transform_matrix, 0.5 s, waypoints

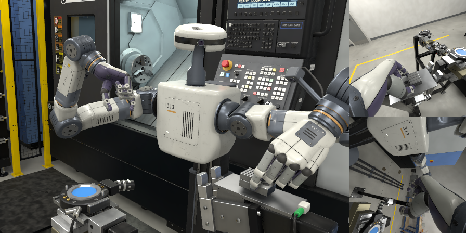R 401 -21 634, 32 55 -77, -87 49 -2, 32, tips 15 14 124, 15 79 125, 6 44 74, -10 40 66, -22 39 59. L 497 467 593, -2 -44 -90, -100 6 -1, 15, tips 17 -27 124, 17 -69 126, 6 -45 62, -10 -43 56, -22 -42 51. Camera 1008 658 830, -77 -60 -24, -62 78 5
right matrix: -0.370 -0.871 0.324 0.401 -0.678 0.492 0.546 -0.021 -0.635 -0.018 -0.772 0.634; gripper: 0.032; thumb: 0.015 0.014 0.124; index: 0.015 0.079 0.125; middle: 0.006 0.044 0.074; ring: -0.010 0.040 0.066; little: -0.022 0.039 0.059
left matrix: -0.059 -0.998 -0.016 0.497 -0.895 0.060 -0.442 0.467 0.442 -0.012 -0.897 0.593; gripper: 0.015; thumb: 0.017 -0.027 0.124; index: 0.017 -0.069 0.126; middle: 0.006 -0.045 0.062; ring: -0.010 -0.043 0.056; little: -0.022 -0.042 0.051

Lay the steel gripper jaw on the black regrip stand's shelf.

right matrix: -0.370 -0.871 0.324 0.401 -0.678 0.491 0.547 -0.022 -0.635 -0.018 -0.772 0.634; middle: 0.006 0.043 0.074; ring: -0.010 0.040 0.065; little: -0.021 0.039 0.059
left matrix: -0.060 -0.998 -0.015 0.497 -0.895 0.060 -0.443 0.467 0.443 -0.013 -0.897 0.588; gripper: 0.001; thumb: 0.021 -0.060 0.110; index: 0.020 -0.034 0.111; ring: -0.011 -0.042 0.056; little: -0.021 -0.041 0.052
